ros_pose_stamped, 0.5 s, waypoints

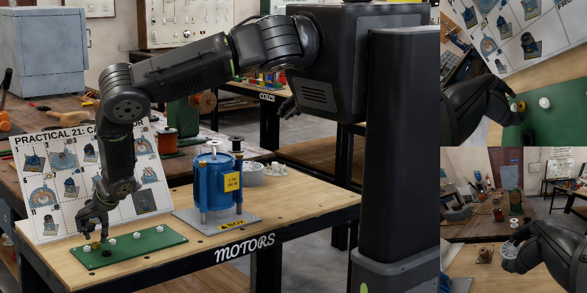R 526 -222 1022, 23 67 -71, 95 -32 0, 35, tips 13 15 104, 20 63 105, 5 63 105, -8 34 56, -18 33 50. L 483 442 799, 0 0 -100, -89 -46 1, 21, tips 13 -16 104, 12 -63 106, 5 -36 63, -8 -33 56, -18 -33 50. Base. Camera -796 942 1412, 79 -55 -27, -57 -82 -1
right_pose: {position: {x: 0.5260, y: -0.2223, z: 1.0222}, orientation: {x: -0.752, y: -0.538, z: -0.312, w: 0.221}}
right_gripper: {position: 0.0346}
right_thumb: {thumb_x: 0.0125, thumb_y: 0.0155, thumb_z: 0.1041}
right_index: {index_x: 0.0195, index_y: 0.0628, index_z: 0.1051}
right_middle: {middle_x: 0.0053, middle_y: 0.0626, middle_z: 0.1052}
right_ring: {ring_x: -0.0081, ring_y: 0.0336, ring_z: 0.0555}
right_little: {little_x: -0.0179, little_y: 0.0328, little_z: 0.0502}
left_pose: {position: {x: 0.4835, y: 0.4418, z: 0.7988}, orientation: {x: 0.854, y: -0.520, z: 0.000, w: 0.003}}
left_gripper: {position: 0.0213}
left_thumb: {thumb_x: 0.0130, thumb_y: -0.0157, thumb_z: 0.1045}
left_index: {index_x: 0.0125, index_y: -0.0628, index_z: 0.1055}
left_middle: {middle_x: 0.0052, middle_y: -0.0364, middle_z: 0.0625}
left_ring: {ring_x: -0.0083, ring_y: -0.0333, ring_z: 0.0557}
left_little: {little_x: -0.0176, little_y: -0.0326, little_z: 0.0499}
base: {forward: 0.0000, left: 0.0000, turn_left: 0.000}

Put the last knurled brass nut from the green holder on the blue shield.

right_pose: {position: {x: 0.5258, y: -0.2223, z: 1.0223}, orientation: {x: -0.752, y: -0.537, z: -0.312, w: 0.221}}
right_gripper: {position: 0.0349}
right_thumb: {thumb_x: 0.0125, thumb_y: 0.0157, thumb_z: 0.1041}
right_middle: {middle_x: 0.0052, middle_y: 0.0617, middle_z: 0.1055}
right_ring: {ring_x: -0.0081, ring_y: 0.0337, ring_z: 0.0555}
right_little: {little_x: -0.0174, little_y: 0.0327, little_z: 0.0497}
left_pose: {position: {x: 0.4840, y: 0.4397, z: 0.7810}, orientation: {x: 0.854, y: -0.520, z: 0.000, w: 0.002}}
left_gripper: {position: 0.0212}
left_thumb: {thumb_x: 0.0129, thumb_y: -0.0158, thumb_z: 0.1044}
left_index: {index_x: 0.0123, index_y: -0.0629, index_z: 0.1055}
left_middle: {middle_x: 0.0052, middle_y: -0.0365, middle_z: 0.0633}
left_ring: {ring_x: -0.0084, ring_y: -0.0333, ring_z: 0.0559}
left_little: {little_x: -0.0174, little_y: -0.0325, little_z: 0.0498}
base: {forward: 0.0002, left: 0.0000, turn_left: 0.000}
